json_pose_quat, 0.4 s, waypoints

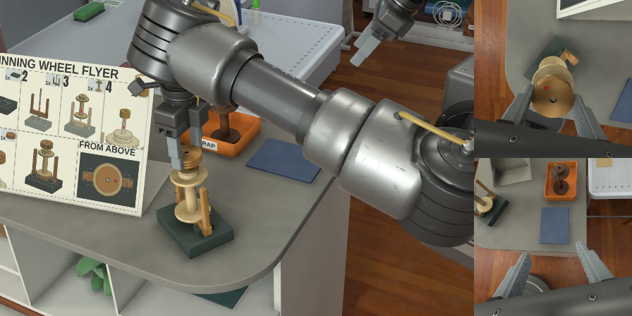R 507 -207 289, 47 28 -84, 50 -86 0, 66. L 616 171 190, 0 0 -100, 24 -97 0, 54. Camera -179 813 898, 59 -57 -58, -72 -70 -4
{"right": {"position": [0.507, -0.207, 0.289], "rotation": [0.074, -0.925, -0.249, -0.276], "gripper": 0.066}, "left": {"position": [0.616, 0.171, 0.190], "rotation": [0.001, -0.992, -0.123, -0.001], "gripper": 0.054}}

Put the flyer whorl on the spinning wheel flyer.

{"right": {"position": [0.508, -0.207, 0.289]}, "left": {"position": [0.616, 0.171, 0.188], "rotation": [0.001, -0.988, 0.155, -0.002], "gripper": 0.044}}
